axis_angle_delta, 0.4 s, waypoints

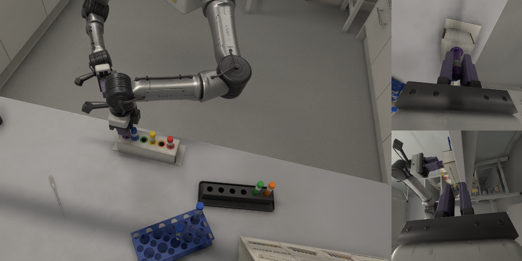R 464 172 -2, 40 92 -1, 0 -1 -100, 13. L 539 413 96, -1 0 -100, -80 -60 1, 17. Base. Camera 818 959 937, -43 -39 -81, -75 66 8

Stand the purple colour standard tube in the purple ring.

right rotation: -0.16 0.29 0.94 0.2
left position: 0.1 -0.2 -1.2; rotation: 0.35 -0.94 0.01 0.8; gripper: 3.1
base: 0.0 0.0 0.0
